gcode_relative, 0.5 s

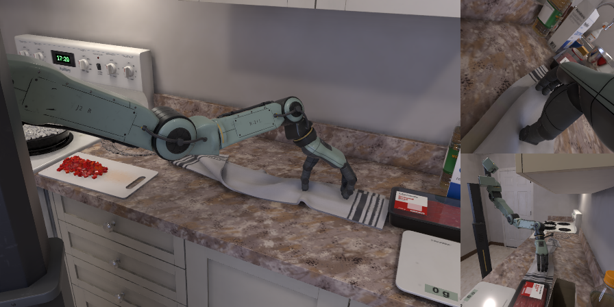R 249 -782 942, 0 0 -100, -41 -91 1, 90, tips 20 2 149, 28 112 151, 6 112 151, -16 112 146. Camera -611 -224 1518, 86 -27 -43, -30 -96 1

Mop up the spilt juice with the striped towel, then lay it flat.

G91 G1 X-2.6 Y7.2 Z31.3 A0.0 B0.0 C0.0 S89.4
M100 (thumb) -1.0 -1.1 0.4
M100 (index) -1.0 -1.7 -0.6
M100 (middle) -1.1 -1.1 -1.2
M100 (ring) 0.0 0.3 0.0
